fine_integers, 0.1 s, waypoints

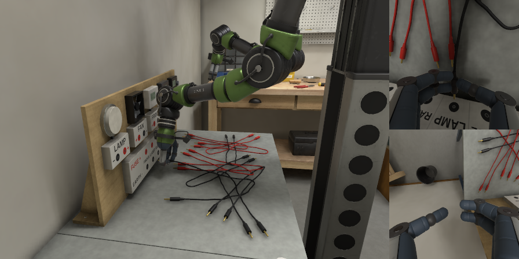R 383 -460 1054, 20 0 -98, 0 100 0, 19, tips 0 -19 129, 12 18 131, -12 18 131. L 479 57 835, 5 -26 -96, 9 96 -26, 4, tips 0 12 128, 12 -10 130, -12 -10 130. Base. Camera 225 874 1252, 18 -93 -33, -98 -18 -2
38285,-46014,105426,37,29392,-9,1924,0,-1862,12922,1152,1772,13081,-1151,1772,13081,47937,5708,83473,1346,30543,-4031,450,0,1176,12758,1152,-987,12955,-1151,-981,13046,0,0,0

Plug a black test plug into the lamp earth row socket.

38283,-46044,105417,114,29292,74,1957,0,-1882,12932,1151,1799,13095,-1151,1800,13095,48422,5869,84029,1341,30601,-3952,0,0,405,12342,1151,-287,12555,-1151,-137,12596,-43,-4,0
